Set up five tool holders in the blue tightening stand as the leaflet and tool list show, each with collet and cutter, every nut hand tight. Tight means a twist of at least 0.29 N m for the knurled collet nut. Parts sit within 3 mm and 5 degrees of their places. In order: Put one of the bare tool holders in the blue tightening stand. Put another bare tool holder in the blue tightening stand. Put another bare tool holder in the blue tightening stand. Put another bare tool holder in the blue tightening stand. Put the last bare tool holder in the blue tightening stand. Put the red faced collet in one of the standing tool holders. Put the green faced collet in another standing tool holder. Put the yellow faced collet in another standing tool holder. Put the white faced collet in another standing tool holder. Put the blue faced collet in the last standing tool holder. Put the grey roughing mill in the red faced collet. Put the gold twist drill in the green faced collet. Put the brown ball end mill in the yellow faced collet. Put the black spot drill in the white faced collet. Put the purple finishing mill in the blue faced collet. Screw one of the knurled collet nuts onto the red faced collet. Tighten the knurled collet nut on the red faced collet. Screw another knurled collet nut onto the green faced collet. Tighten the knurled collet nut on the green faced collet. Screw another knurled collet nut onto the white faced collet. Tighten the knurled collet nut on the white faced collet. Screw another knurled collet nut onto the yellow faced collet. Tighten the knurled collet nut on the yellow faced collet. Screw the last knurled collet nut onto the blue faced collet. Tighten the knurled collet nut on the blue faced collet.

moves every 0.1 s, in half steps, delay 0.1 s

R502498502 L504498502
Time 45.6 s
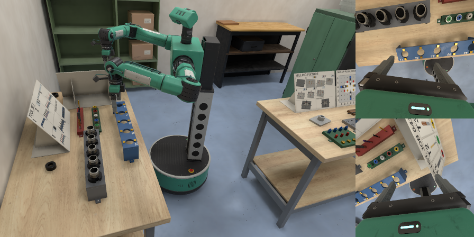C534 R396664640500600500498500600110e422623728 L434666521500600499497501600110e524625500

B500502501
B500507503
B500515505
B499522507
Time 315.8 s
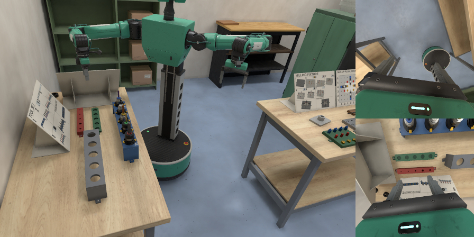C534 R373661589501600499545499411068e339621675 L586636546501600500407501537110e641596620

R416506570502470502500
R414506570500470500500e486488583
R414504570500472500500
R414504570500472500500
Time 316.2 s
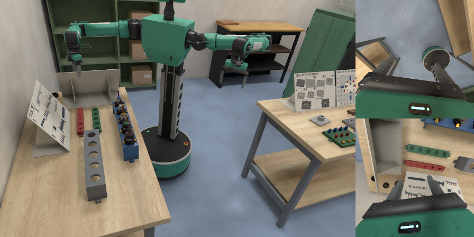C534 R354663603500600500564500423068e335620694 L586636546501600500407501537110e641596620

R416506570500470500500
R414506570500470500500
R416506568500470500500
R416508568500470500500
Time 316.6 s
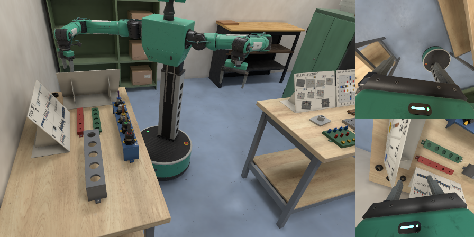C534 R336664618501600500579499439068e334618711 L585636546501600500407501537110e641596620

R416514568500472502500
R418520568500472502500
R419526566500470500500
R421536564500470500500
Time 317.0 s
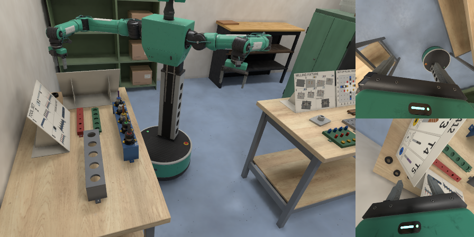C534 R318667632500600500590500457068e336617724 L585636546501600500407501537110e641596620

R425544562500470500500
R429556558500470500500
R435564553500472502500
R443574549500472502500
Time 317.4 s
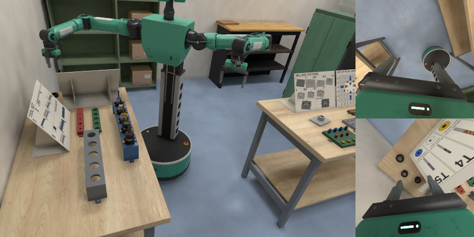C534 R301677646501600500598499478068e337616731 L585636546501600500407501537110e641596620

R450582544498470500500
R458592536498470500500
R467596528500470502500
R477600521500470502500
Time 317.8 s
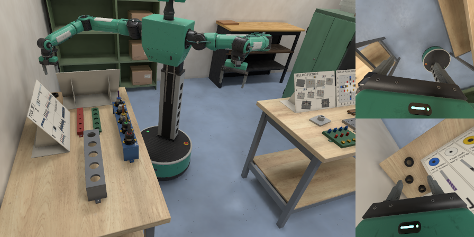C534 R290695655501600500600499500068e337618732 L585636546501600500407501537110e641596620

R483602515498472500500e494524468
R489600511498474500500
R494590508500474502500
R500570506500480502500
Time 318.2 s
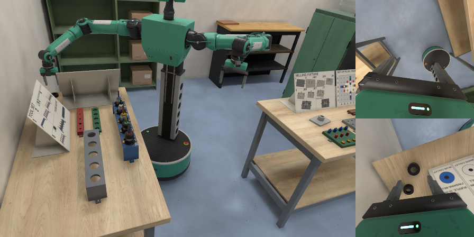C534 R285717658501600500598499521068e336623725 L585636546501600500407501537110e641596620

R500544502500488500500
R500524502
R502514502
R502506500
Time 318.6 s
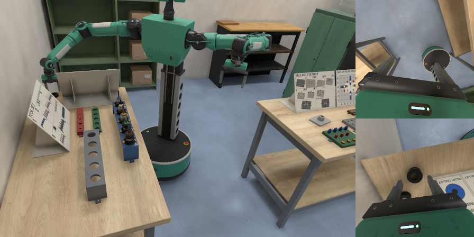C534 R285729659501600500595499532068e336628721 L585636546501600500407501537110e641596620

R502502500
hold
hold
hold
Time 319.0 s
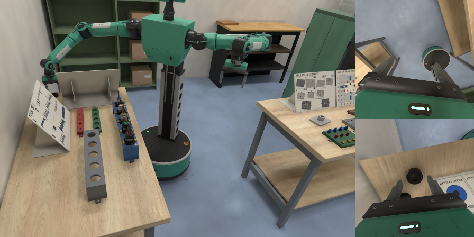C534 R285730659501600500595499531068e336628720 L585636546501600500407501537110e641596620

hold
hold
R502498500
R504498500
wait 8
R500506502498500502500
R498516504
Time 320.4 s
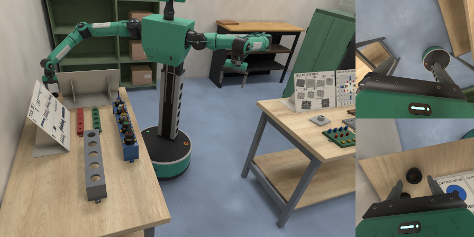C534 R285730659501600500595499531068e336628721 L585636546501600500407501537110e641596620

R498526504
R500530502
R502526502
R502516500
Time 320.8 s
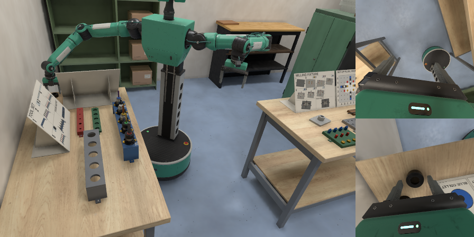C534 R285736659500600499595500531068e336631719 L585636546501600500407501537110e641596620

hold
hold
R502498502500500500460
R500498502500500500460
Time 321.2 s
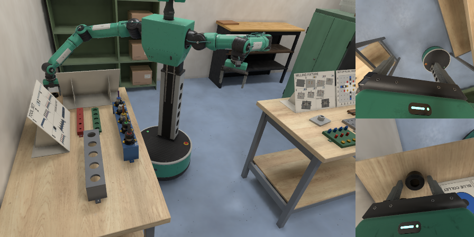C534 R285738659500600499595500531068e337632718 L585636546501600500407501537110e641596620

R500498502500500500460
R500498500500500502490
R502498500500500502490
R502498500500500500490
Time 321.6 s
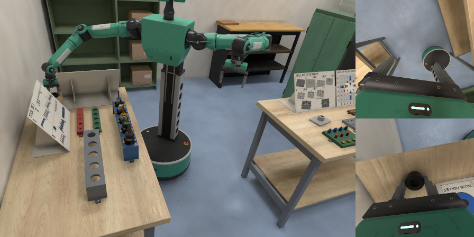C534 R285738659500600500595500531049e337632718 L585636546501600500407501537110e641596620

hold
hold
hold
hold
R502482502500498500500
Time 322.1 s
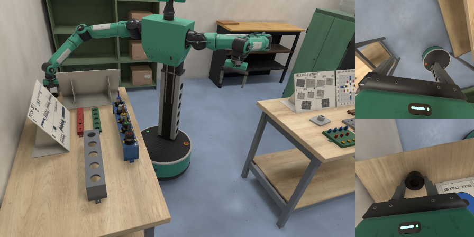C534 R285738659500600500595500531049e337632718 L585636546501600500407501537110e641596620

R502460502500494500500
R502430502500484500500
R506404498500476500500
R510390497500472500500
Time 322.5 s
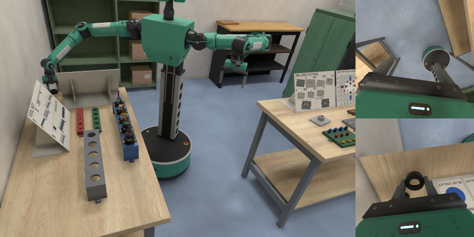C534 R285728659500600500592500539049e336628721 L585636546501600500407501537110e641596620

R516388493500472500500
R523390489500472500500
R529392485500472500500
R537396482500470500500
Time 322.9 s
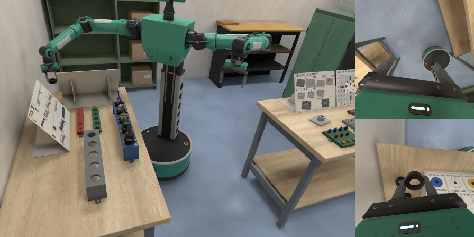C534 R289705657499600500582501557049e337620730 L585636546501600500407501537110e641596620

R545400478500470500500
R553408473500472500500
R562414467500472498500
R572424464500470498500
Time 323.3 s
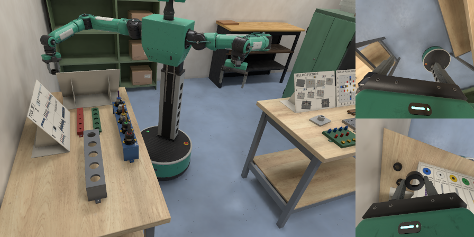C534 R299684651499600500568501574049e338615735 L585636547501600500407501537110e641596620

R578432460500470500500
R584442454500470500500
R589452452500472500500
R593464453500472498500
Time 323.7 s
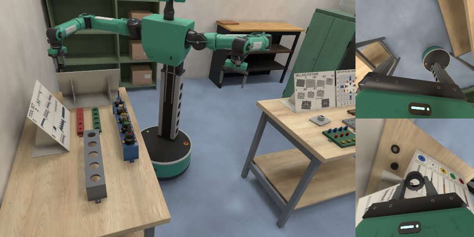C534 R316671642499600499549501587049e338615734 L585636546501600500407501537110e641596620

R595470451500470498500e488504457
R595478449500470500500e487500449
R595484449500472500500e489504443
R597492451500472500500e491514437
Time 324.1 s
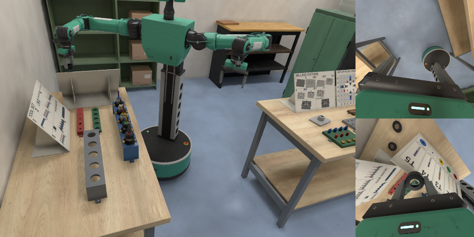C534 R336665631499600499529501596049e336616725 L585636546501600500407501537110e641596620

R597496451500472498500e491514433
R597500449500470498500
R595500449500470500500
R597500449500472500500
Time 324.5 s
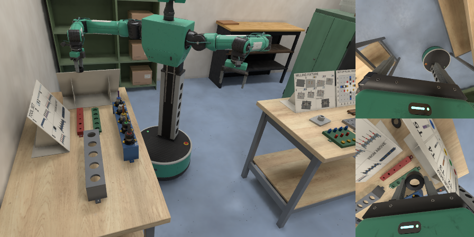C534 R356665619500600500508500600049e334618712 L585636546501600500407501537110e641596620

R597500449498472500500
R597500451498472500500
R597500451500470498500
R597500449500470498500
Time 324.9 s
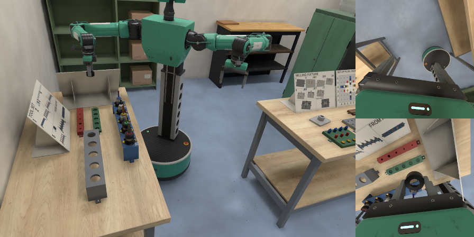C534 R377666608499600499487500599049e335621693 L586636546501600500407501537110e641596620

R595500449500472500500
R595500449500472500500
R595500451498470500500e537502404
R597500451498470500500
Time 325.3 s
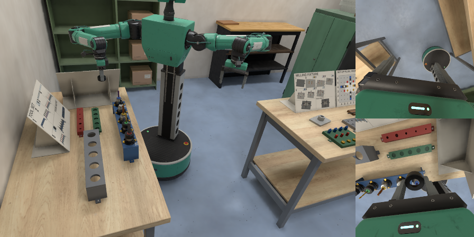C534 R398666596499600500466500594049e341624672 L586636546501600500407501537110e641596620

R595502451498472500500
R591516452500472498500
R584534456500472498500
R564558467500472500500
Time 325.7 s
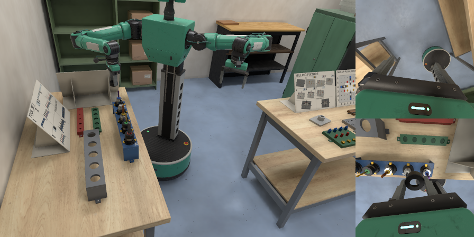C534 R418669585500600500446500584049e351625652 L586636546501600500407501537110e641596620

R541572478498474500500
R518564493498482500500
R504544500498488498500
R498526502
